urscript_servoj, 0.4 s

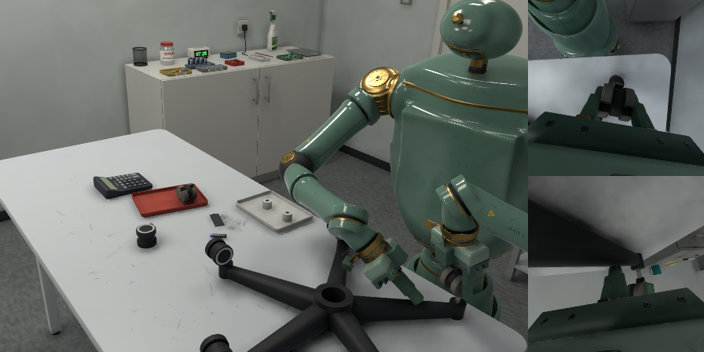R joints 64 19 -74 95 108 -67 -33, 409 94 51, -26 73 -64, -94 -35 -1, 0. L joints 74 38 -75 127 131 -135 115, 350 149 85, -19 8 -98, 37 93 0, 44. Torso joints 230. Base. Camera 1234 456 698, -64 -64 -42, -72 70 3
servoj([1.1125, 0.3366, -1.2959, 1.6581, 1.8931, -1.1637, -0.5805]) # right
rq_move(255) # right
servoj([1.2829, 0.6691, -1.3018, 2.2138, 2.2806, -2.3493, 2.0000]) # left
rq_move(152) # left
set_torso([0.230])
set_base([0.000, 0.000, 0.0000])

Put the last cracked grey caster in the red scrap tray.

servoj([1.1105, 0.3292, -1.3173, 1.6346, 1.8669, -1.1741, -0.5704]) # right
servoj([1.3754, 0.6738, -1.3160, 2.2257, 2.3653, -2.3400, 2.0220]) # left
rq_move(175) # left
set_torso([0.229])
set_base([0.000, 0.000, -0.0002])
